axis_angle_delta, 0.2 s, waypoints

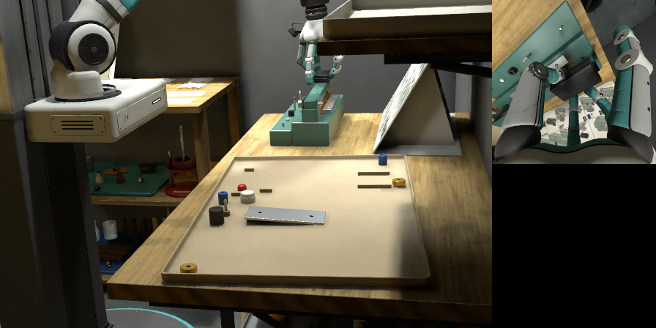R 516 498 130, 10 1 -100, 99 2 10, 38, tips 0 -29 146, 89 -29 145, 16 21 146, -16 21 146, -89 -29 145. Base. Camera 762 -1355 438, -24 93 -29, 97 23 -6

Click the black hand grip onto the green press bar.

position: 0.3 0.0 -0.1; rotation: -0.64 0.77 -0.03 0.6; gripper: 2.4; thumb: 0.0 1.3 -0.6; index: 0.0 0.0 0.0; middle: -0.2 -0.9 -0.4; ring: 0.2 -0.9 -0.4; little: 0.0 0.0 0.0
base: 0.0 0.0 0.0
